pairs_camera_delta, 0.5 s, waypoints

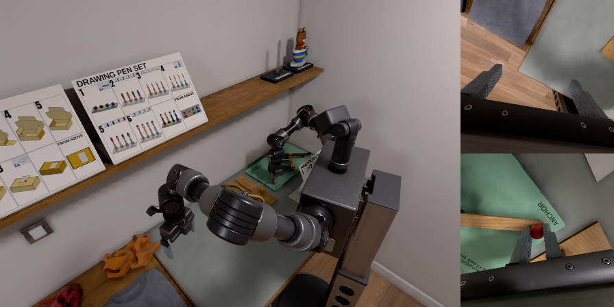R 282 167 1676, 4 80 59, 29 56 -78, 20. L -167 301 901, 4 80 59, 49 -53 69, 110. Base. Camera 1201, -4 -80 -59

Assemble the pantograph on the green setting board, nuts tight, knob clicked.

R: position x=+0 y=+3 z=+2 grip=-20 | L: position x=+0 y=+0 z=+0 rotation rx=+0.0 ry=+0.0 rz=+0.0 | base forward=+0 left=+0 turn_left=+0.0
